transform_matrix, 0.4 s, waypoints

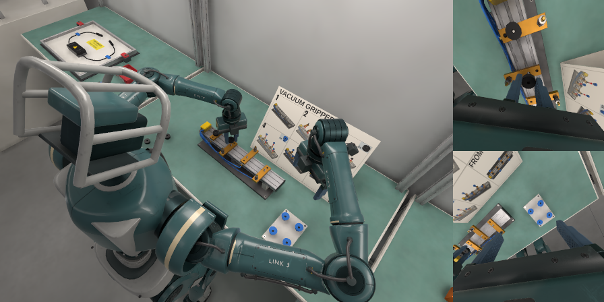R 386 -350 276, 0 0 -100, -55 -83 0, 110. L 477 -9 123, 0 -1 -100, 80 -60 1, 27. Base. Camera -68 -392 923, 48 36 -80, 60 -80 0
right matrix: 0.834 -0.552 0.004 0.386 -0.552 -0.834 -0.002 -0.350 0.004 -0.001 -1.000 0.276; gripper: 0.110
left matrix: 0.599 0.800 0.003 0.477 0.800 -0.599 -0.006 -0.009 -0.003 0.006 -1.000 0.123; gripper: 0.027
base: 0.000 0.000 0.000

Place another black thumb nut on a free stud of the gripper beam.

right matrix: 0.833 -0.553 0.004 0.386 -0.553 -0.833 -0.001 -0.350 0.004 -0.001 -1.000 0.276
left matrix: 0.599 0.801 0.003 0.477 0.801 -0.599 -0.005 -0.008 -0.002 0.006 -1.000 0.121; gripper: 0.000
